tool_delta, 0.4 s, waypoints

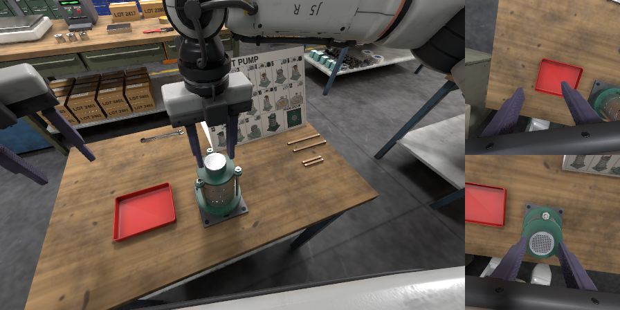R -37 298 243, 0 100 0, 94 0 35, 58. L -322 274 202, -1 100 0, 74 0 67, 70. Base. Head -7 50. Camera 512, 0 77 64, 100 0 0

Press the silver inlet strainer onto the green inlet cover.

R502547476500500504505 L500500500 B500500500
